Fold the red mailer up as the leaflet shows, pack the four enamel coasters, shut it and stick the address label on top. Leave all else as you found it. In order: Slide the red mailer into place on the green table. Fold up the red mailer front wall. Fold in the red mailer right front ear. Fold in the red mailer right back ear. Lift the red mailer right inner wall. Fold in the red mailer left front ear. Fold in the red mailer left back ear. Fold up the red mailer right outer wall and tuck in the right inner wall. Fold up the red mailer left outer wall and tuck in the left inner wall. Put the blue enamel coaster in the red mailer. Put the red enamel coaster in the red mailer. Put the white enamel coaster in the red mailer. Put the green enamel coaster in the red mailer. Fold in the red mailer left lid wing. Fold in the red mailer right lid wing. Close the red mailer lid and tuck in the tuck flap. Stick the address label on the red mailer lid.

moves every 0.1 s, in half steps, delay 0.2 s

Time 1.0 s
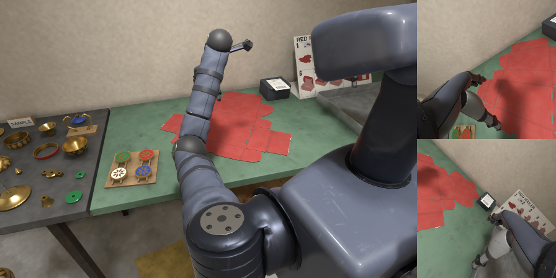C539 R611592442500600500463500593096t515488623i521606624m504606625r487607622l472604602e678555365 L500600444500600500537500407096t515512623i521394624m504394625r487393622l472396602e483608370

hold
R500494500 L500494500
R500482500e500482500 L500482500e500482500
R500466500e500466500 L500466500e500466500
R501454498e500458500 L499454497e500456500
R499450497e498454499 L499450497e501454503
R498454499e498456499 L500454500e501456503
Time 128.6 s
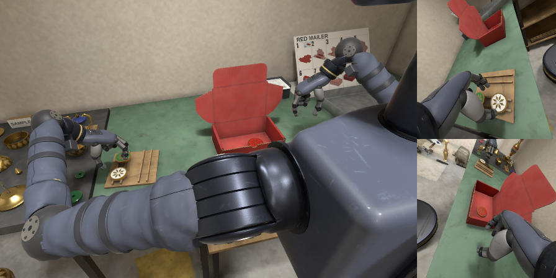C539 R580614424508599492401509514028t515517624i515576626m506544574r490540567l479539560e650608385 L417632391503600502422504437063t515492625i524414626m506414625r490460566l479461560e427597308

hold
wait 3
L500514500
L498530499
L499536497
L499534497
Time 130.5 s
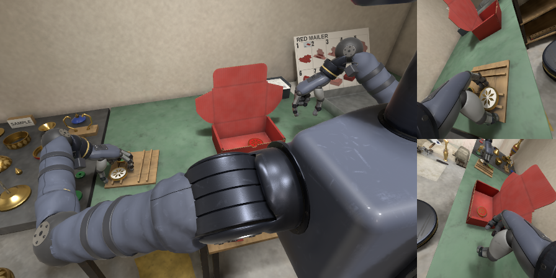C539 R580614424508599492401509514028t515517624i515576626m506544574r490540567l479539560e650608385 L417646391503600502422504437070t515496624i524411626m506411625r490460566l479461560e429602308

Lt500495500i500505500m500505500
Lt500495500m500505500
Lt500495500i500505500m500505500
Lt500496500i500505500m500505500
L500496500t500501500i500505500m499500500
L500486500t500497500i500501500m500502500
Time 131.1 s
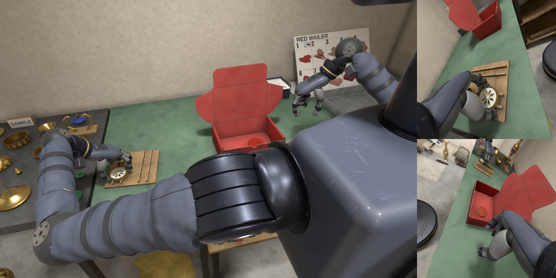C539 R580614424508599492401509514028t515517624i515576626m506544574r490540567l479539560e650608385 L417646391503600502422504437055t515488624i524418626m506418625r490460566l479461560e429602308

L500470500t500488499i499504500m500505499r500500498l500500498
L503438499t501479497i499507499m500509498r500500497l501500497
L504418495t501478496i499511498m500511497
L501444496t501483497i500511498m500510498r500500497l501499497
L501482498t499506503i501501501m500500502r500500503l500500503
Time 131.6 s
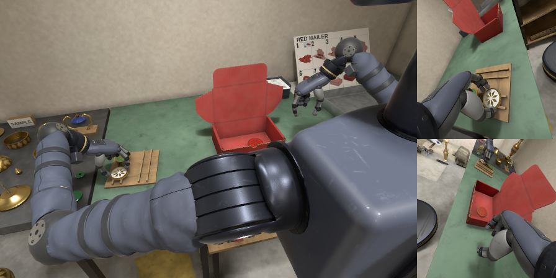C539 R580614424508599492401509514028t515517624i515576626m506544574r490540567l479539560e650608385 L417639391503600502423504437040t515479624i523423625m506424625r490460564l479461558e428599307

Lt499507503i501501501m500501502
Lt499505503i500501501m500501502
Lt500497500i500504500m500504500l500500501
Li500504500m500505500
Lt500495500i500504500m500505500
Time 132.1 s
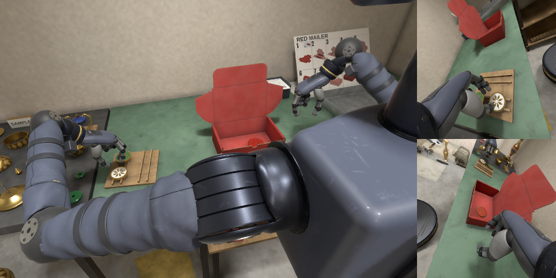C539 R580614424508599492401509514028t515517624i515576626m506544574r490540567l479539560e650608385 L417632390503600502423504437027t515473624i524431625m506431625r490460566l479461560e427597307

Li500504500m500505500
Li500504500m500505500
Lt500496500i500504500m500505500
Lt500496500i500504500m500505500
Lt500507500i500495500m500493500
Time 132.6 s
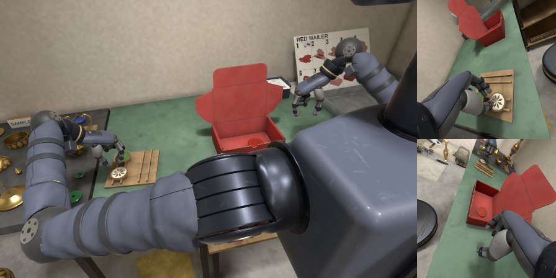C539 R580614424508599492401509514028t515517624i515576626m506544574r490540567l479539560e650608385 L417632390503600502422504437014t515467624i524437625m506438625r490460566l479461560e427597307

Lt500517500i500485500m500484500
Lt500525500i500477500m500477500
Lt500527500i500475500m500474500
hold
Li500491500
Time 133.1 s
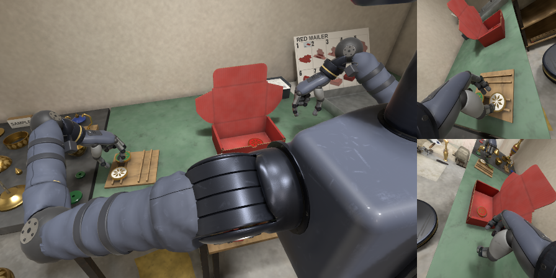C539 R580614424508599492401509514028t515517624i515576626m506544574r490540567l479539560e650608385 L417632390503600502422504437038t515479625i524426625m506427625r490460566l479461560e427597307

Li500497500
hold
hold
hold
L501514503
L501530503
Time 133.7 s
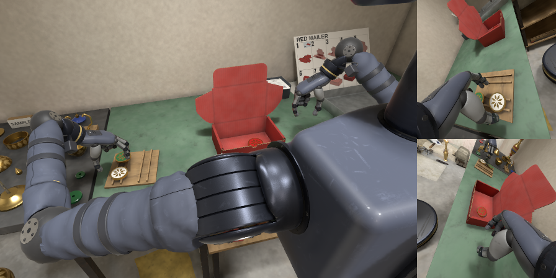C539 R580614424508599492401509514028t515517624i515576626m506544574r490540567l479539560e650608385 L417632390503600502422504437075t515498625i524409625m506409625r490460566l479461560e427597307

L503536503
L503536503
L502536501
L500534500
L499530502
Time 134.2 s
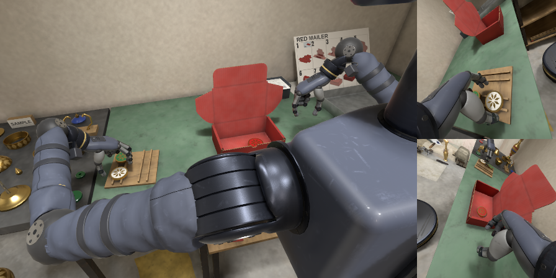C539 R580614424508599492401509514028t515517624i515576626m506544574r490540567l479539560e650608385 L418639391503600502422503437075t515498625i524409625m506409625r490460566l479461560e428600307

L502524501
L500514500
L500504500
hold
Lt500497500i500504500m500504500
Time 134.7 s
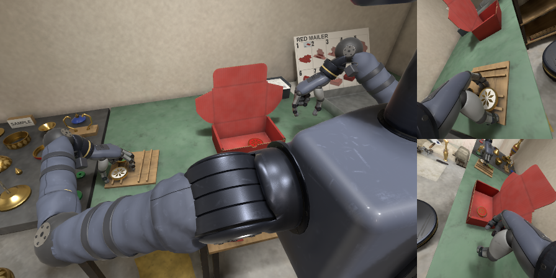C539 R580614424508599492401509514028t515517624i515576626m506544574r490540567l479539560e650608385 L418646391503600502422504437075t515498625i524409625m506409625r490460566l479461560e430603308

Lt500496500i500505500m500505500
Lt500496500m500505500
Lt500496500i500505500m500505500
Lt500496500i500505500m500505500
Lt500496500i500505500m500505500
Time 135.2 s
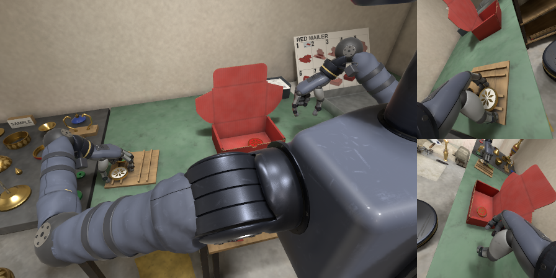C539 R580614424508599492401509514028t515517624i515576626m506544574r490540567l479539560e650608385 L418646391503600502422504437066t515495625i524414625m506414625r490460566l479461560e430603308

Lt500496500i500505500m500505500
Lt500496500i500505500m500505500
Lt500496500i500505500m500505500
Lt500501500i500505500m500499500
L500498500t500497500i500501500m500502500
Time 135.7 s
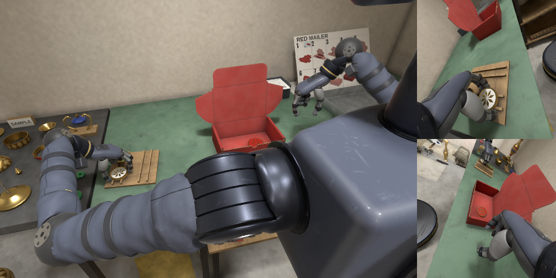C539 R580614424508599492401509514028t515517624i515576626m506544574r490540567l479539560e650608385 L418646391503600502422504437054t515490625i524422626m506421625r490460566l479461560e430603308

L500486500t500488499i499504499m500505499r500500498l500500498
L498470499t501479498i499507499m500509498r500500497
L500438500t501478497i499509498m500510497l501500497
L501418498t501478497i499511498m500512497r500500497l501499497e484464496
L503442497r500500497
L501480498l500500498
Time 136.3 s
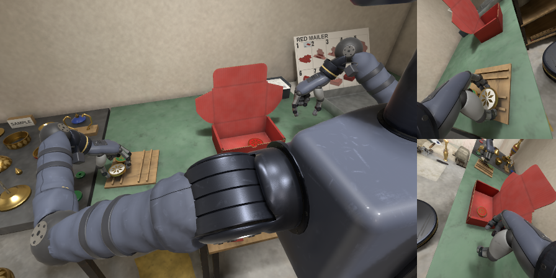C539 R580614424508599492401509514028t515517624i515576626m506544574r490540567l479539560e650608385 L418639391503600502422503437051t515488625i524422625m506421625r490460564l479461558e429600307

Lr500500497l500500498
hold
Lr500500497l500499498
L503498499
hold
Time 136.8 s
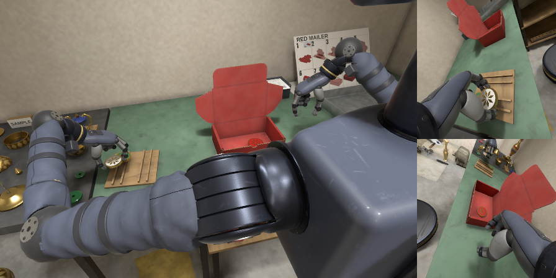C539 R580614424508599492401509514028t515517624i515576626m506544574r490540567l479539560e650608385 L418632391503600502423503437051t515488625i524423625m506422625r491460560l479460554e427597307

R503500499 Lr499499498l500499498
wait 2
Lr500498499l500499499
hold
L519486507
L550464520
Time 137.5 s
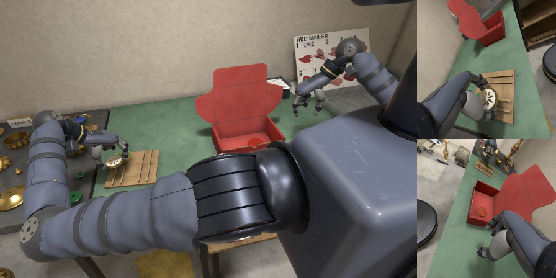C539 R580614424508599492401509514028t515517624i515576626m506544574r490540567l479539560e650608385 L418632391503600502422504437051t515488625i524423625m506422625r490459556l478458551e427597307

L576456532500498500500
L586464538500496500500
L588476538500494500500
L588484538500492500500
L589490537501490498500
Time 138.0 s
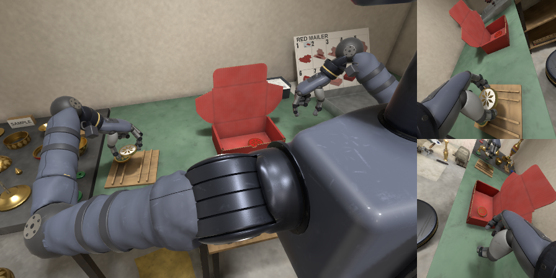C539 R580614424508599492401509514028t515517624i515576626m506544574r490540567l479539560e650608385 L433624397502600502423503436051t515488625i524423625m506422625r490457556l478458551e428597310

L591490537503488499500
L592492538500490500500
L591492542500490500500
L589492541500490500500
L591494537501490498500
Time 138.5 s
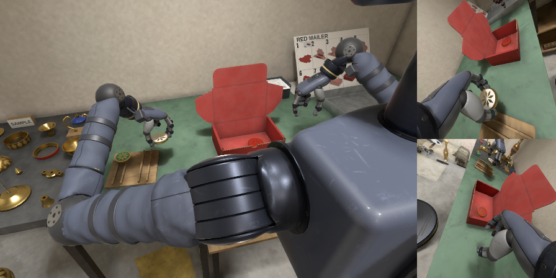C539 R580614424508599492401509514028t515517624i515576626m506544574r490540567l479539560e650608385 L458621407502600502430503429051t515488625i524423625m506422625r490457556l478458551e431602318

L595496532503492499500
L596496529502494501500
L595496526500494500500
L596500522
L598502519500498500500
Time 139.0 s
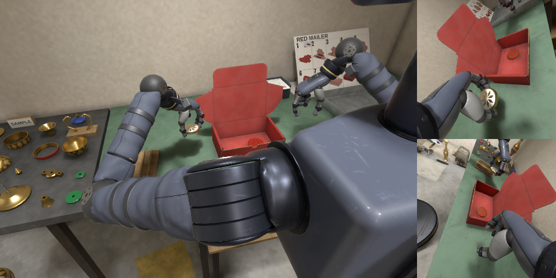C539 R580614424508599492401509514028t515517624i515576626m506544574r490540567l479539560e650608385 L481620416502600502436503424051t515488625i524423625m506422625r490457556l478458551e440607333

L595504515
L592512512
L589526513
L571548510503500499500
L542576503
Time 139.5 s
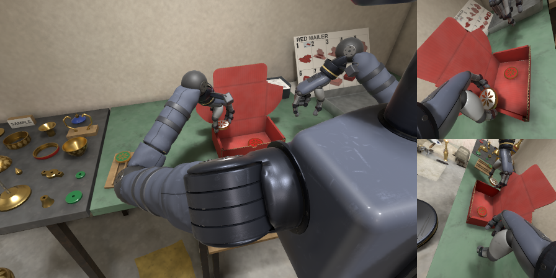C539 R580614424508599492401509514028t515517624i515576626m506544574r490540567l479539560e650608385 L510622422502600502438503422051t515488625i524423625m506422625r490457556l478458551e452611347

L515592499
L502598501
L499582502
L502548501
L503520499
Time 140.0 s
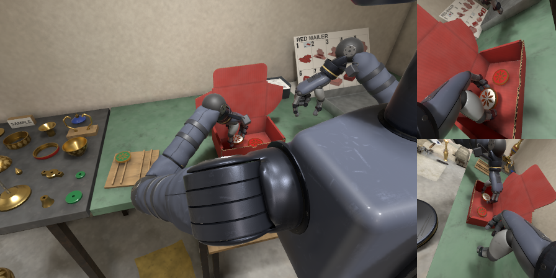C539 R580614424508599492401509514028t515517624i515576626m506544574r490540567l479539560e650608385 L521643424502600503438503422051t515488625i524423625m506422625r490457556l478458551e459620344

L501510498t502478497i499510499m500510498
Lt502489499i499505500m500505499
Lt501500500i500499500m500501500
Lt501502500i500498500m500499500
Lt500503500i500497500m500497500
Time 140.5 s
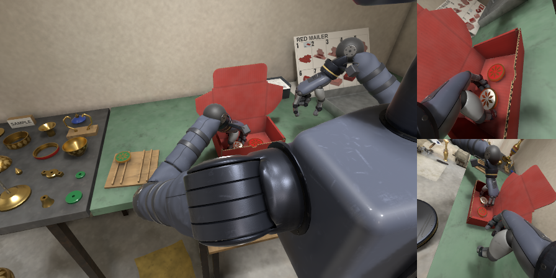C539 R580614424508599492401509514028t515517624i515576626m506544574r490540567l479539560e650608385 L521648424502600503438504422051t514489625i524423625m506422625r490457556l478458551e460622342

Lt501504500i500497500m500496500
Lt501508500i500491500m500491500r500501502l500501501
Lt501509500r500503503l501503503
Lt501509500m500495500r500502506l500501504
L497510497t501509500r500501504l501502504
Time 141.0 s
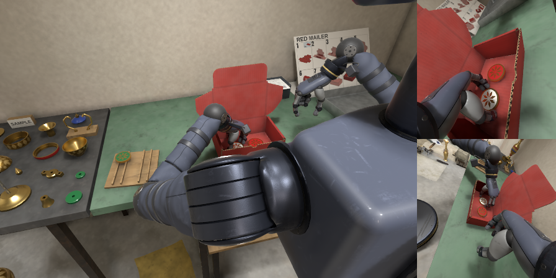C539 R580614424508599492401509514028t515517624i515576626m506544574r490540567l479539560e650608385 L522648424502600503438504422058t514491624i524418625m506416626r490458556l478458551e460622343

Lt501509500r500500503l500501506
L495488496t501509500r500500502
L493446497t501509499r500500502
L494406500t500499500r500500502
L496394499500500500500t500494500r500500502l501500501
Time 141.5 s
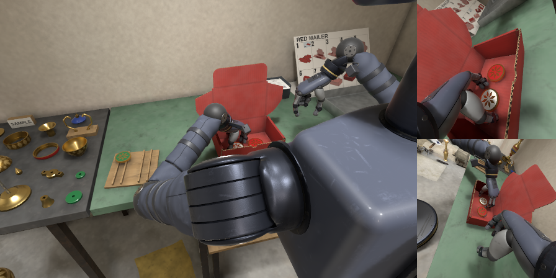C539 R580614424508599492401509514028t515517624i515576626m506544574r490540567l479539560e650608385 L521647424502600502438503422072t515499625i524412625m506411626r490460562l478461558e460622343

L478406496r500500502
L448428490t500496500r500500502
L419454488
L405476485
L401490483
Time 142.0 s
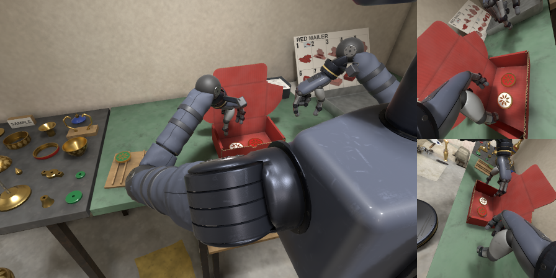C539 R581614424508599492401509514028t515517624i515576626m506544574r490540567l479539560e650608385 L515623423502600503438503422069t515496624i524412625m506411626r490460565l479461560e455612348

L403494486
L402498488500502500500
L400502487500504500500
L398504486500506500500
L396504485500506500500
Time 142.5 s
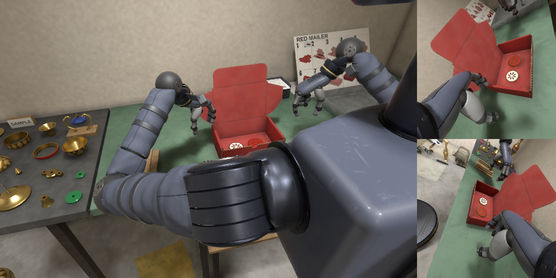C539 R580614424508599492401509514028t515517624i515576626m506544574r490540567l479539560e650608385 L488619419502600503437504422069t516495624i524412625m506411626r490460566l479461560e442608336

L397502488499508502500
L403500490497508501500
L403498495500508500500t499502500i500496500m500497500
L402498494500510500500
L400500491499510502500
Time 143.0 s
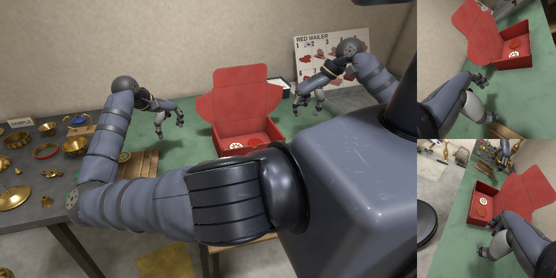C539 R580614424508599492401509514028t515517624i515576626m506544574r490540567l479539560e650608385 L460620416503600503432504427069t516495624i524412625m506411626r490460566l479461560e434602327

L399502489499508502500t500501500
L400504487500508500500
L400504487500510500500
L410520489499508502500
L429548494499506502500
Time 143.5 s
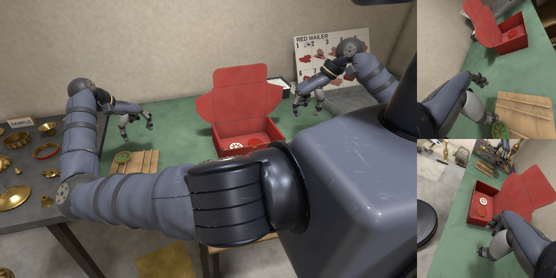C539 R580614424508599492401509514028t515517624i515576626m506544574r490540567l479539560e650608385 L432620414503600503426504433074t515497624i524409625m506409626r490460566l479461560e432597328

L455550495499504502500
L481526499
hold
hold
hold
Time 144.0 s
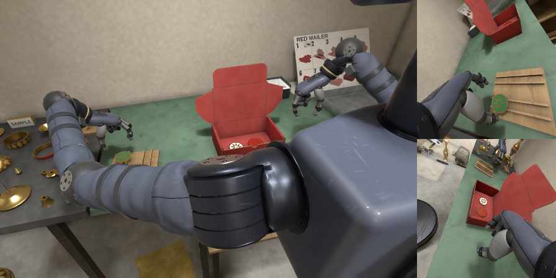C539 R580614424508599492401509514028t515517624i515576626m506544574r490540567l479539560e650608385 L415629412504600502423504437074t515497624i524409625m506409626r490460566l479461560e433593333

hold
hold
R497500501
hold
hold
hold
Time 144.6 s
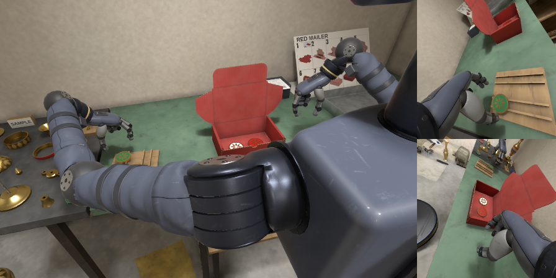C539 R580614424508599492401509514028t515517624i515576626m506544574r490540567l479539560e650608385 L415629412503600502423503437074t515497624i524409625m506409626r490460566l479461560e433593333

L498528499
L498556499
L498568499
L498564499
L500548500
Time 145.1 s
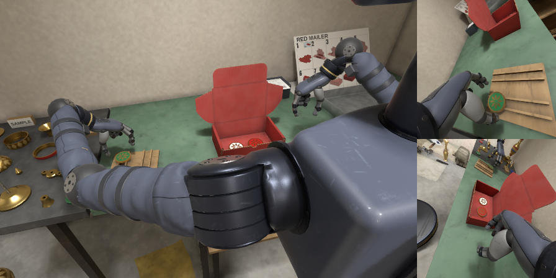C539 R580614424508599492401509514028t515517624i515576626m506544574r490540567l479539560e650608385 L415635412503600502423503437074t515497624i524409625m506409626r490460566l479461560e434596333

L500530500
L500514500
hold
hold
Lt500496500i500505500m500504500
